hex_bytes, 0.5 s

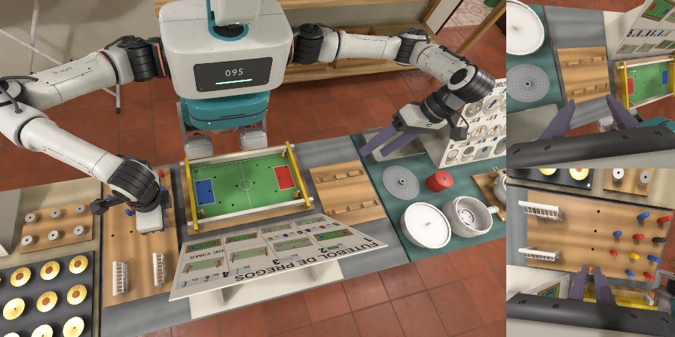R -184 705 197, -1 100 0, -23 0 97, 18. L 401 608 385, -33 94 -8, -92 -34 -22, 76. Base. Camera 747, 7 89 46, 100 -8 0

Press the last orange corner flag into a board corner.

7FD7FB81F800800800FF2800800800800800800674800800800
